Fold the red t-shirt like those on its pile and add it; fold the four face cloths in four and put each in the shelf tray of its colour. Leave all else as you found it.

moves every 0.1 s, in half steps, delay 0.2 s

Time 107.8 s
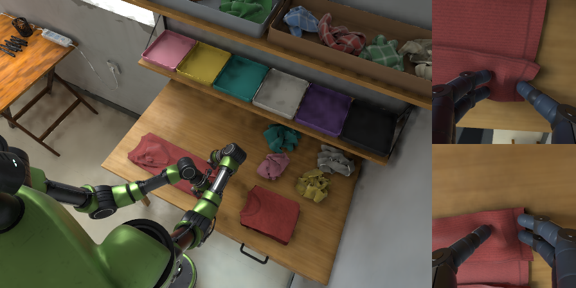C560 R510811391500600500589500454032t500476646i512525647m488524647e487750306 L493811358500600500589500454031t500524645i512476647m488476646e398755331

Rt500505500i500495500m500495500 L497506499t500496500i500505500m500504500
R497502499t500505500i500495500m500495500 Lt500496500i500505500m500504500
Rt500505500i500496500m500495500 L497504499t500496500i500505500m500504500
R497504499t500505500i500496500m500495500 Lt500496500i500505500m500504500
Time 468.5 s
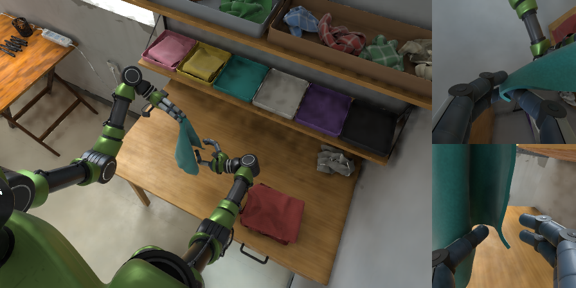C560 R491766397434517573567470568038t500472645i512527646m488527646e502729293 L473710396576505435518594529000t500507646i512496648m488495646e401724352

hold
Rt500505500i500495500m500495500
hold
Rt500505500i500495500m500495500
Rt500505500i500495500m500495500
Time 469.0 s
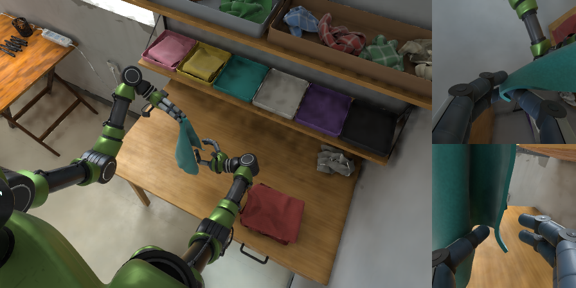C560 R490766397434517573567470568033t500474645i512525646m488524646e502729293 L473710396576505435518594529000t500507646i512496648m488495646e401724352

Rt500505500i500495500m500495500
Rt500505500i500495500m500495500
Rt500505500i500495500m500495500
Rt500505500i500495500m500495500
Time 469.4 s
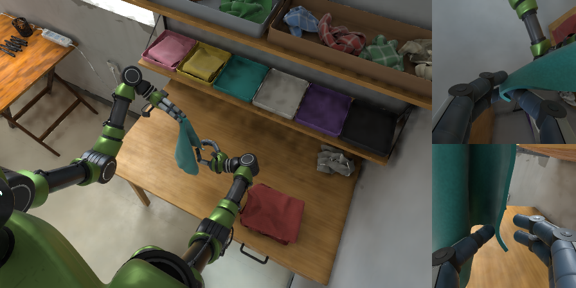C560 R490766397434517573567470568021t500480645i512519646m488519646e502729293 L473710396576505435518594529000t500507646i512496648m488495646e401724352

Rt500505500i500495500m500495500
Rt500505500i500495500m500495500
Rt500505500i500495500m500495500
Rt500505500i500495500m500495500
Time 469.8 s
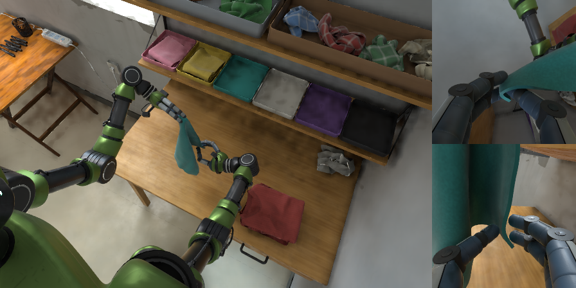C560 R490766397434517573567470568010t500486645i512513647m488513647e502729293 L473710396576505435518594529000t500507646i512496648m488495646e401724352

Rt500505500i500495500m500495500
Rt500505500i500495500m500495500
Rt500506500i500494500m500494500
Rt500502499i500493499m500493499
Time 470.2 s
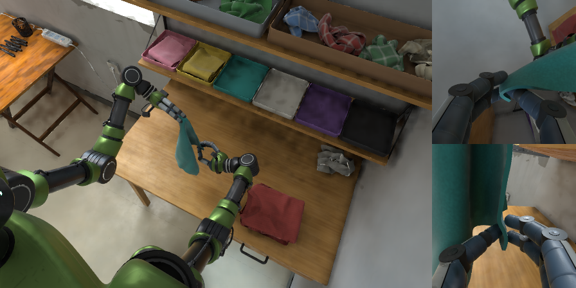C560 R490766397434517573567470568001t500491646i512509647m488509647e502729293 L473710396576505435518594529000t500507646i512496648m488495646e401724352

Ri500492499m500492499
Rt500509496i500494497m500493497
Rt500516494i500491495m500490495
Rt500522490i500487493m500487492
Rm500485492
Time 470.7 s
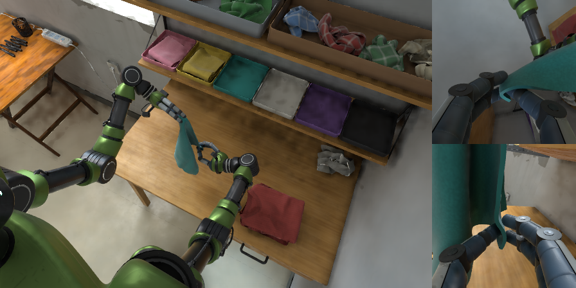C560 R490766397434517573567470568000t500489647i512506648m488506648e502729293 L473710396576505435518594529000t500507646i512496648m488495646e401724352

hold
Rm500485493
hold
hold
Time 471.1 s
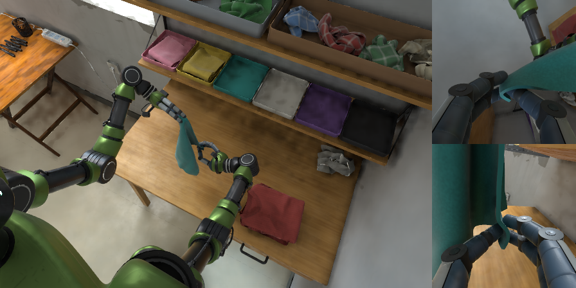C560 R490766397434517573567470568000t500492647i512507648m488507648e502729293 L473710396576505435518594529000t500507646i512496648m488495646e401724352

hold
hold
R504496499503498497500 L499500492506496500500
R512494498507496491500 L499500485511492500500
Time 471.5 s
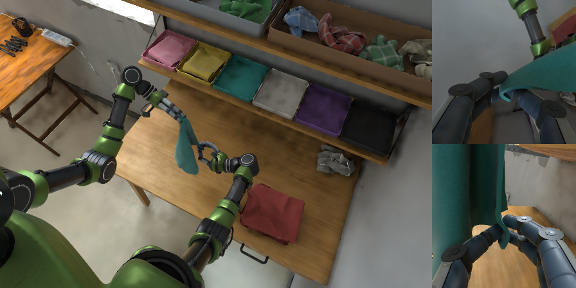C560 R490766397434517573567470568000t500492647i512507648m488507648e502729293 L473710396576505435518594529000t500507646i512496648m488495646e401724352

R521492498512494482500 L499502475520484501500
R528488500517494476500 L498502467524478501500
R530486499518494474500 L497506460529476502500
R532486499518494474500 L497508458529474502500
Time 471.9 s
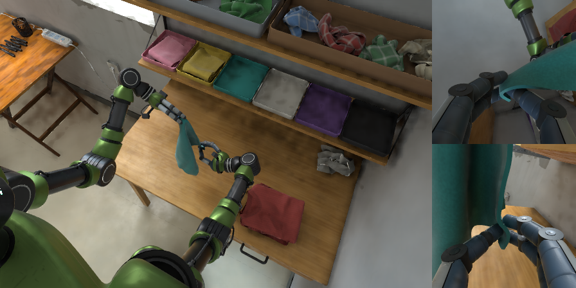C560 R492765397433517572564464568000t500492647i512507648m488507648e503729293 L474710395578509438517592534000t500507646i512496648m488495646e400727350

R532486499519494471500 L497510458528474500500
R532484500519492471500 L497510458528474500500
R532482500519492471500 L497510458530476499500
R532482500520492473500 L497512458530476501500
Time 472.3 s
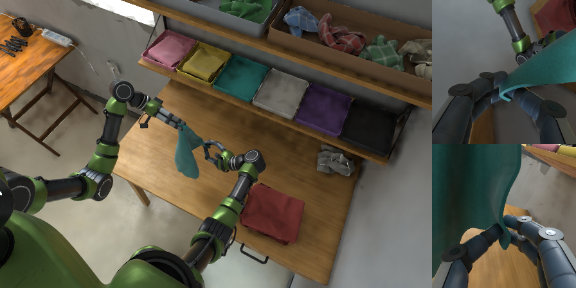C560 R497763398433520572555448565000t500492647i512507648m488507648e504728293 L473712389586519453509585551000t500507646i512496648m488495646e397733338

R534480500520494473500 L497514458529474502500
R533478502519494471500 L496516456529474502500
R533476502519494471500 L496518456529474502500
R533474502519494471500 L496520456530474501500
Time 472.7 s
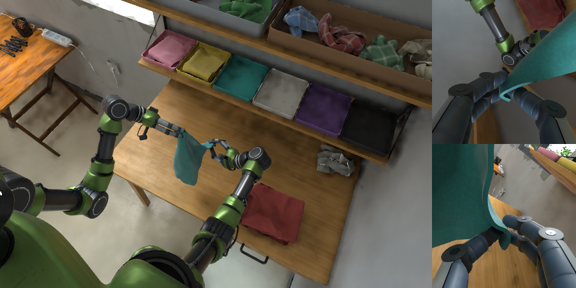C560 R503761398434522571542433561000t500492647i512507648m488507648e505728293 L473714383592526470500575566000t500507646i512496648m488495646e393739325

R532474500520494473500 L499522458530474501500
R530472501520494473500 L499522460530474501500
R530472499520492473500 L502524461529474502500
R527470498519492471500 L503526463529474502500
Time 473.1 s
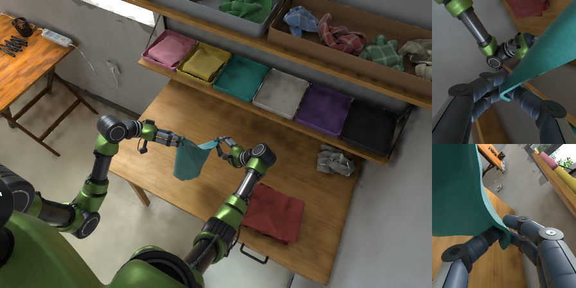C560 R509757399435525572528420554000t500492647i512507648m488507648e506727293 L473718376595531490488563577000t500507646i512496648m488495646e387742309

R526468496519494471500 L505528462529474502500
R525466497519494471500 L505528462530474501500
R522466496520494473500 L507528463530474499500
R522468496520492473500 L507528463530474499500
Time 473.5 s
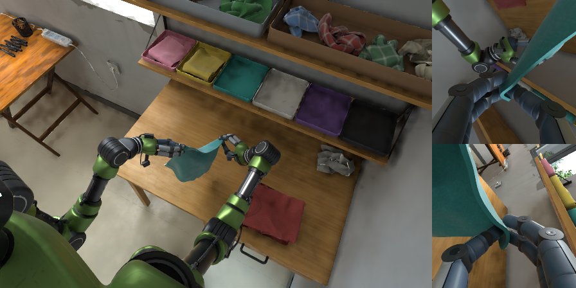C560 R514752399436528572512411545000t500492647i512507648m488507648e507728293 L474722370594532510475549584000t500507646i512496648m488495646e378743295

R521470494520494473500 L508528465530474501500
R523470493520494473500 L509528467530474501500
R522470491520494473500 L511528468530474501500
R521472492519492471500 L511528468530474501500
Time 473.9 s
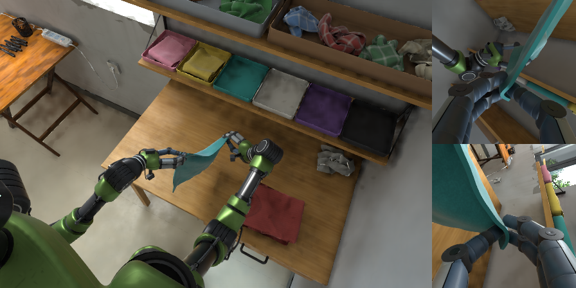C560 R518747398438530572496406534000t500492646i512507648m488507648e507728291 L475727365591529530461534586000t500507646i512496648m488495646e366741289

R521472492519492471500 L512526470530474501500
R518474491519494471500 L513524472530474501500
R517474489520494473500 L513524472530474501500
R517474489518494474500 L513522472529476502500
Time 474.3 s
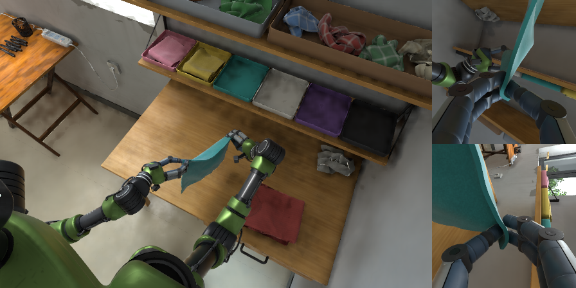C560 R522742397440531573479405523000t500492646i512507648m488507648e507729290 L477732360585524548448518583000t500507646i512496648m488495646e360740292

R515478490515494477500 L512518476524480501500
R512482491512496482500 L510512481520484501500
L506508489513490499500
R501494497505498496500
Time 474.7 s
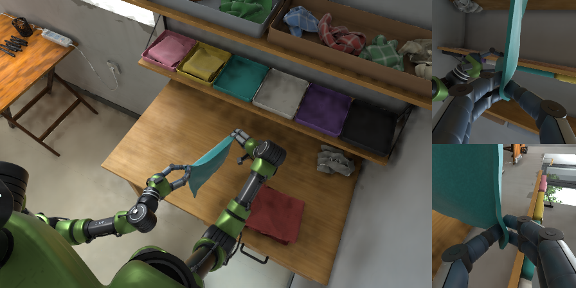C560 R526738396442533575464408512000t500492646i512507648m488507648e506730288 L479736356577515563436504577000t500507646i512496648m488496646e363741297

R499496498
hold
hold
hold
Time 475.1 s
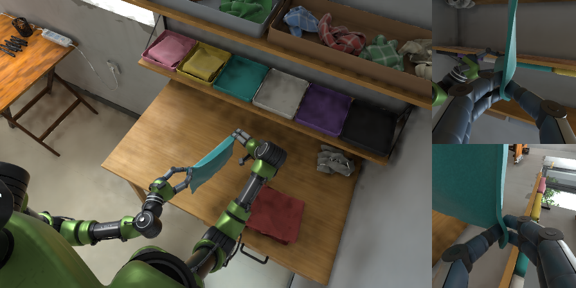C560 R526737395442533575459409508000t500492646i512507648m488507648e506731287 L480737355574511567433500574000t500507646i512496648m488496646e365741298

hold
hold
L495500498
hold
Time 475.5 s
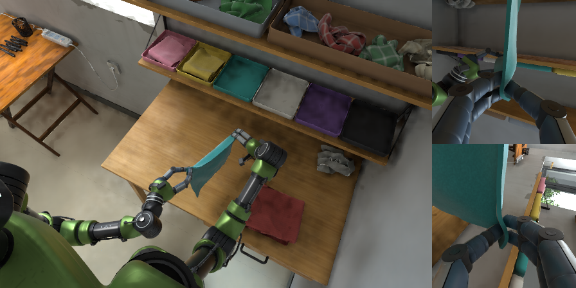C560 R527737395442532575460409508000t500492646i512507648m488507648e506731287 L480737355574511567433500574000t500507646i512496648m488496646e365741298

hold
hold
hold
hold
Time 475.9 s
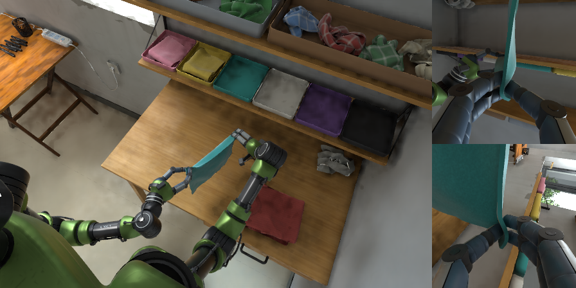C560 R526737395442532575460409508000t500492646i512507648m488507648e506731287 L480737355574511566433500574000t500507646i512496648m488496646e365741298

hold
hold
hold
hold
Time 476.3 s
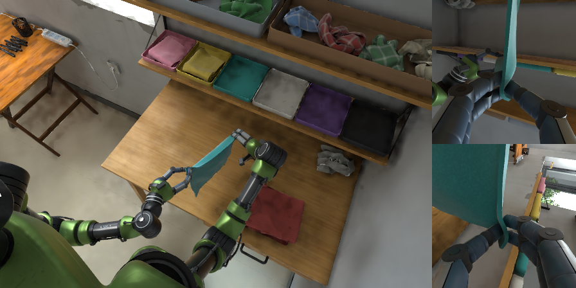C560 R527737395442532575460409508000t500492646i512507648m488507648e506731287 L480737355574511566433500574000t500507646i512496648m488496646e365741298

hold
hold
hold
hold
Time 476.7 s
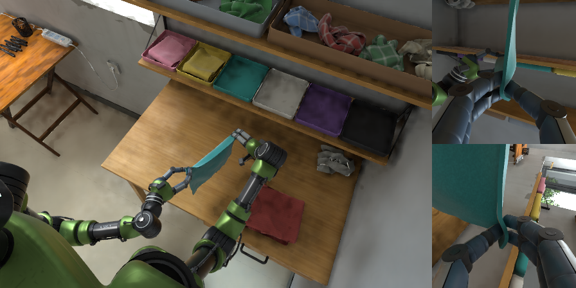C560 R526737395442532575460409508000t500492646i512507648m488507648e506731287 L480737355574511566433500574000t500507646i512496648m488496646e365741298

hold
hold
hold
hold
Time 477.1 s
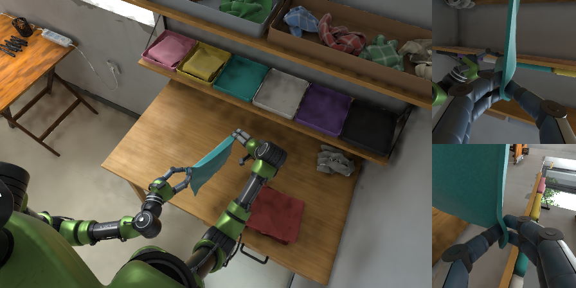C560 R526737395442532575460409508000t500492646i512507648m488507648e506731287 L480737355574511566433500574000t500507646i512496648m488496646e365741298

hold
hold
hold
hold
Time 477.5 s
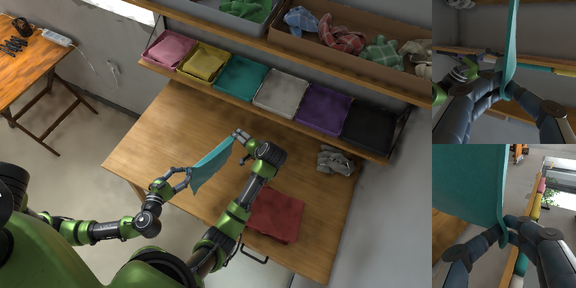C560 R526737395442532575460409508000t500492646i512507648m488507648e506731287 L480737355574511566433500574000t500507646i512496648m488496646e365741298

hold
hold
hold
hold
R494506500499500498500 L496506501501498502500
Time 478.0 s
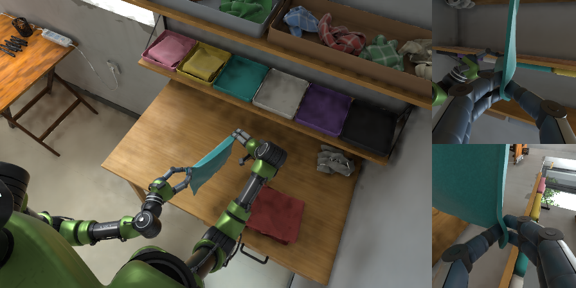C560 R526737395442532575460409508000t500492646i512507648m488507648e506731287 L480737355574511566433500574000t500507646i512496648m488496646e365741298

R490516502499502496500 L491516504
R483530506496502495500 L486530508
R478538511496502495500 L478542511
R473542513494502496500 L475548514
R471544513494504496500 L473548515498500501500
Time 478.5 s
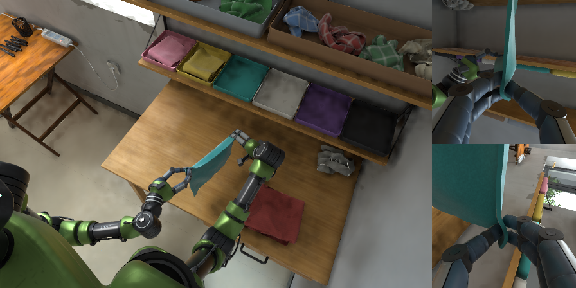C560 R526740396443534575458410509000t500492646i512507648m488507648e505731287 L479740356573512567432500574000t500507646i512496648m488496646e364741298

R470544516495504493500 L474546516
R470544518495502493500 L474546516
R471544520496502495500 L473544519
R470542522496502495500 L472544522
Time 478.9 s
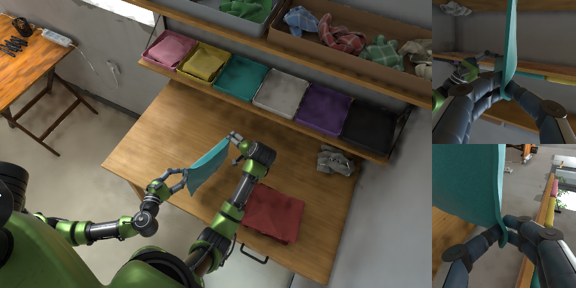C560 R521747398445538575456411513000t500492646i512507648m488507648e502732286 L475748358573512567433500574000t500507646i512496648m488496646e360740297

R471540526496502495500 L471540526
R470538527496502495500 L470540527
R473536530497502497500 L470538529
R473536530497502497500 L472538528
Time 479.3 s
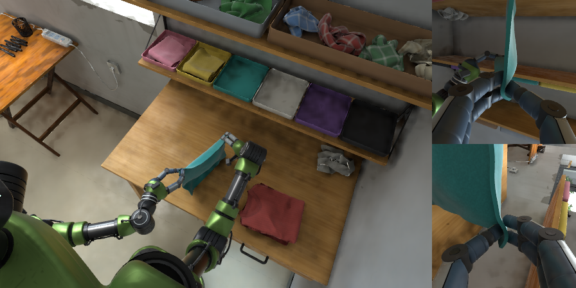C560 R516755402447541574454413516000t500492646i512507648m488507647e499732288 L470756362573513567433500574000t500507646i512496648m488496646e357740295

R473536530497502497500 L473536530
R473536530497502497500 L472538528
R472538528497502497500 L470536529
R470536529497502497500 L468536529500502500500
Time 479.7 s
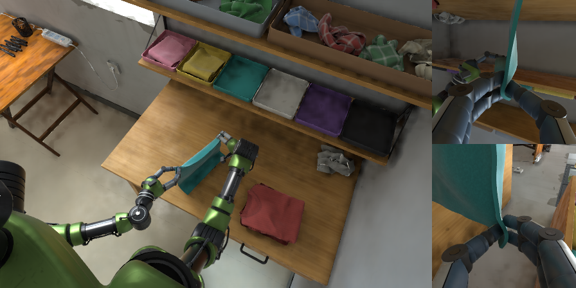C560 R512762408448544574452414518000t500492646i512507648m488507647e498731291 L466762368573513567433500574000t500507646i512496648m488496646e356739291

R470536529 L468536529498504501500
R471534530 L468536529498506501500
R468536529499500498500 L469536531
R469534531 L469536531500504500500
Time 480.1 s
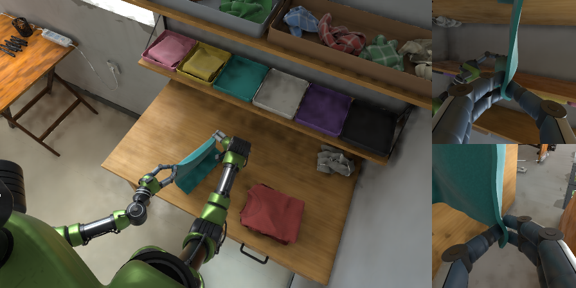C560 R507768413450546573451415520000t500492646i512507648m488507647e497730294 L461769373574513566433500575000t500507646i512496648m488496646e356738287

R469534531499500496500 L469536531498504501500
R471534530 L471534530498506501500
R471534530497502497500 L469532531
R470534529 L471532530500504500500
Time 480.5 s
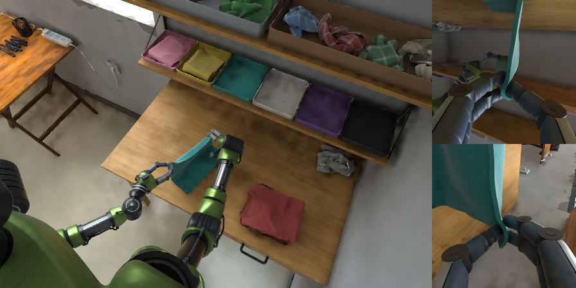C560 R502775418450547573451415520000t500492646i512507648m488507647e495727299 L456775379576513564436501577000t500507646i512496648m488496646e358738283

R475526525 L473528525500504500500
R479520517 L479522519
R489510511 L487512509
L493506505
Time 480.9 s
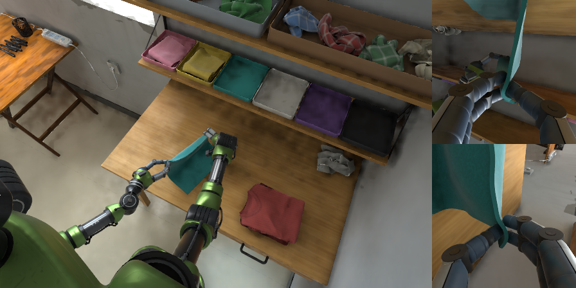C560 R497781424451548573450416522000t500492646i512507648m488507647e494723304 L451781384578514561438501579000t500507646i512496648m488496646e362739280

hold
hold
L499498498
hold
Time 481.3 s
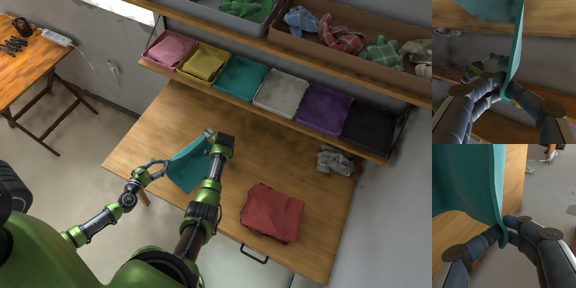C560 R495782425451548573450416522000t500492646i512507648m488507647e494722306 L449783386578514561439501579000t500507646i512496648m488496646e364739279

hold
hold
hold
L501498497
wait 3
R500502496 L504500494504502505500
R502504495501504497500 L507502491507504508500
R506510493503506497500 L514506486512506515500
R507512491503508497500 L517508483516508520500
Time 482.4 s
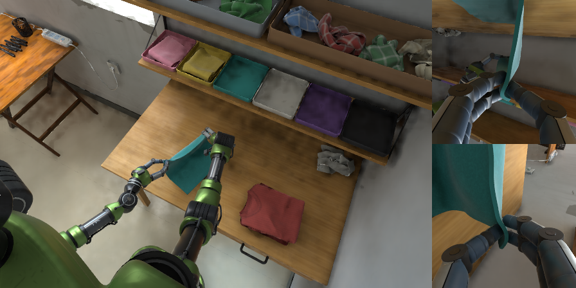C560 R495782425451548573450416522000t500492646i512507648m488507647e494722306 L450782385578514561439501579000t500507646i512496648m488496646e363739279

R509516490503510497500 L519508482519510523500
R509518490505510496500 L519510482519510523500
R509518490505510496500 L521510481519510523500
R508518488505510496500 L521510481519510523500
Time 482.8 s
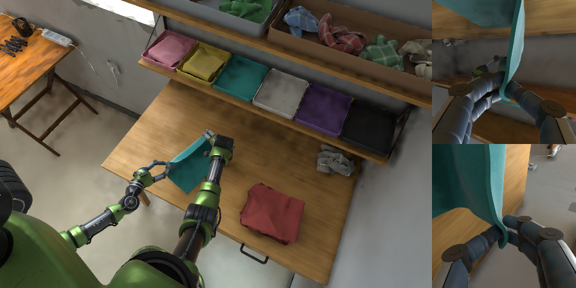C560 R497784424455548575449417523000t500492646i512507648m488507647e493724304 L452784383579517559443488581000t500507646i512496648m488496646e363739281

R508518488505510496500 L519512482520510524500
R509518490505510496500 L517514483520510524500
R510518492501510497500 L517514483519510523500
R511518489498510501500 L517514483519510523500
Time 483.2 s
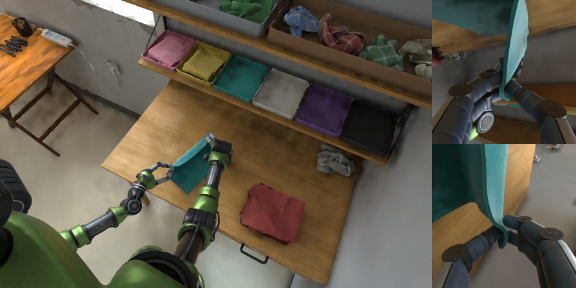C560 R498788423461547579449418524000t500492646i512507648m488507647e492726301 L456786380580522556450471582000t500507646i512496648m488496646e363739282

R511518489497510503500 L517514483519510523500
R511518489495508504500 L516514485519508523500
R510516492493508505500 L514514486516508526500
R510516492493506505500 L514514486515508527500
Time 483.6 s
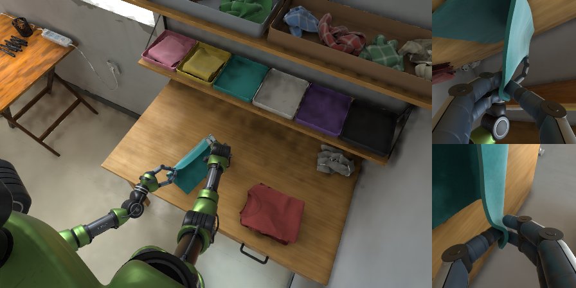C560 R500791422465547581450418527000t500492646i512507648m488507647e492727300 L459789378580526554460456580000t500507646i512496648m488496646e364740284

R509518490492508507500 L512516487513510527500
R508518488492508507500 L512518487513510527500
R508518488494508507500 L512518487512508530500
R510518487493506505500 L512520487512508530500
